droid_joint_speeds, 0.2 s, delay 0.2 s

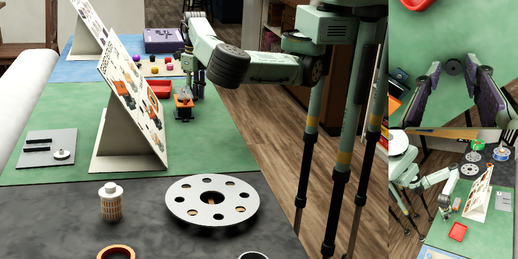R joints -45 101 74 131 72 95 -45, 545 -131 24, 0 0 -100, -68 -73 0, 38. Torso joints 555. Base. Camera 706 1303 549, -10 -90 -41, -99 11 1

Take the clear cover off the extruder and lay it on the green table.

[-0.08, 0.13, -0.34, -0.18, -0.30, 0.23, 0.74, 0.50, -0.002, 0.000, 0.000, 0.00]
